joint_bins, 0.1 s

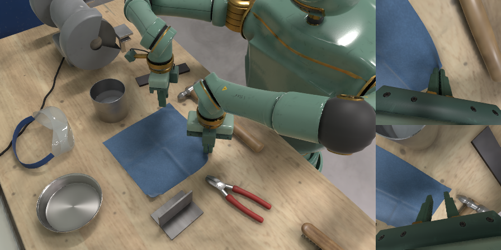R joints 103 52 -76 124 -127 126 73, 426 -207 62, 0 0 -100, -70 -71 0, 26. L joints 133 6 -115 106 136 -75 154, 418 -17 22, 0 -1 -100, -71 71 0, 2. Torso joints 224. Camera 779 352 747, -39 -50 -78, -78 62 0

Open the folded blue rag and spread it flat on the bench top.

128 128 128 128 128 128 128 61 128 128 128 127 128 128 128 21 128
